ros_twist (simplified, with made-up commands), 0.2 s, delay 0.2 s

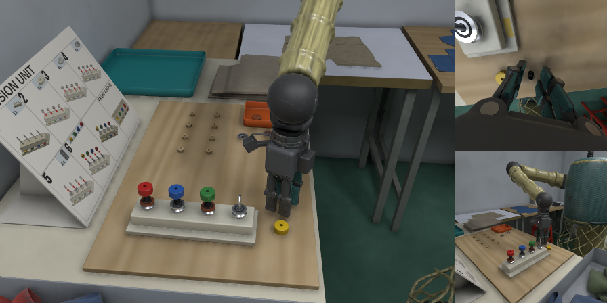R 563 212 843, 0 0 -100, -9 -100 0, 30. Base. Camera 374 843 1426, 36 -73 -58, -90 -44 0

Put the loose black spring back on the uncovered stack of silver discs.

twist: {linear: {x: 0.000, y: 0.000, z: 0.000}, angular: {x: 0.00, y: 0.00, z: 0.00}}
gripper: {position: 0.030}
cmd_vel: {linear: {x: 0.000, y: 0.000}, angular: {z: 0.00}}
